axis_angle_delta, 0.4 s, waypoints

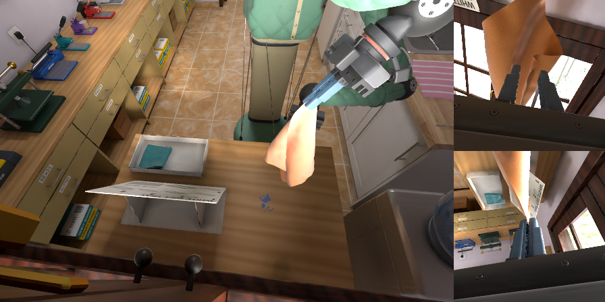R 824 10 544, 22 -58 -78, 96 27 7, 2. L 748 49 307, 97 -26 0, 26 97 0, 28. Base. Camera 1157 -110 868, -52 -11 -85, -12 99 -5

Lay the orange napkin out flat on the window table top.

right position: 0.0 0.0 0.0; rotation: -0.06 0.03 -1.00 0.1; gripper: 0.0
left position: 3.9 -0.5 -0.3; rotation: -0.71 0.69 0.13 0.2; gripper: 2.6
base: 0.0 0.0 0.0
